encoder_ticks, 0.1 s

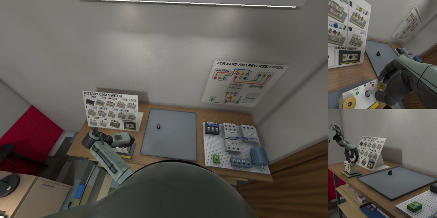R joints -62 14 88 -37 -112 100, 401 338 109, 0 0 -100, 65 -76 0, 31, tips 19 31 149, 31 81 150, 9 81 150, -13 48 80. Torso joints 843. Base. Camera 103 16 952, 60 13 -79, 21 -98 0
1347,2205,3047,1625,776,3189,31,19,31,149,31,81,150,9,81,150,-13,48,80,843,0,0,2048

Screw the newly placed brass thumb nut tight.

1344,2186,3073,1618,802,3141,31,19,31,149,30,81,150,9,81,150,-13,48,80,843,0,0,2048
